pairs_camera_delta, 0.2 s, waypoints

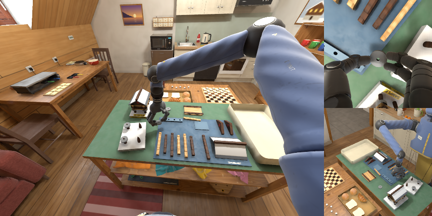R -24 103 778, 2 83 56, -87 29 -39, 33, tips 0 -29 159, 15 28 160, -15 25 160. Base. Camera 1478, -2 -76 -65

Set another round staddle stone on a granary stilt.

position x=-40 y=+16 z=-34 rotation rx=+1.8 ry=-5.0 rz=-3.5 grip=-15 thumb thumb_x=+0 thumb_y=+6 thumb_z=-3 index index_x=+0 index_y=-5 index_z=-2 middle middle_x=+0 middle_y=-4 middle_z=-1
